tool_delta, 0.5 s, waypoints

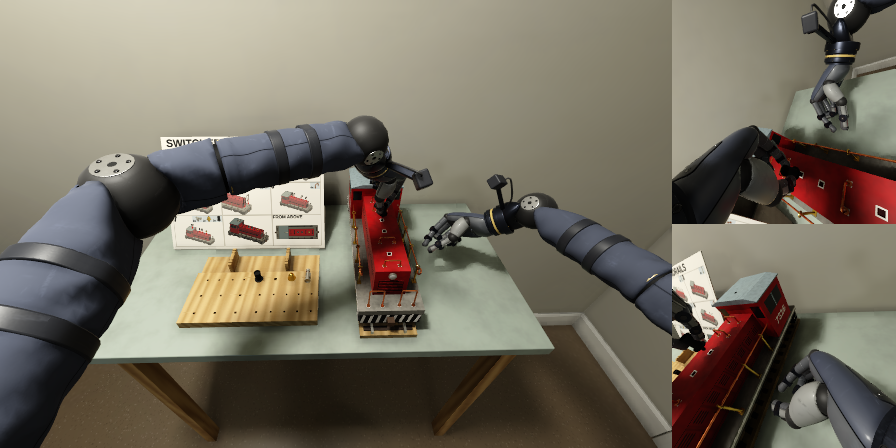R 228 485 485, -74 59 -31, -17 29 94, 4, tips 15 32 125, 16 60 125, 6 43 74, -10 40 66, -21 39 59. L 106 379 500, -9 99 11, -66 2 -75, 3, tips 15 -33 124, 16 -59 125, 7 -44 66, -10 -42 59, -21 -40 53. Base. Camera 1372, 0 65 76, 100 0 0

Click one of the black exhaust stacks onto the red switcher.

R500500500t500500499i500500500m500500499r500500500l500500500 L500500503500500500497t501495499i500504499m500500500r500500500l501500500 B500500500
